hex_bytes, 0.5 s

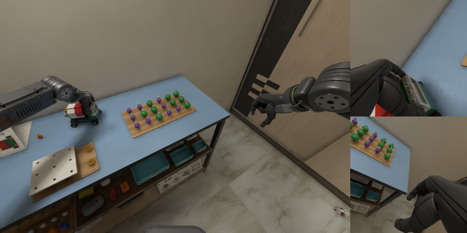R 269 315 300, 0 100 0, -17 0 98, 26, tips 13 13 105, 13 66 105, 5 37 62, -8 33 56, -18 33 50. L -407 438 490, 2 100 0, 18 0 -98, 38, tips 13 -5 104, 12 -75 105, 5 -38 53, -8 -36 47, -18 -35 43. Base. Head 0 46. Camera 520, 0 72 70, 100 0 0

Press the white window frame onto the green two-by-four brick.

8008008008008008004277FF6E07F17FF91D7F3800800800800800800800800800800800800800800800B5F800800800800800800800800800800800800800800800800800800800800
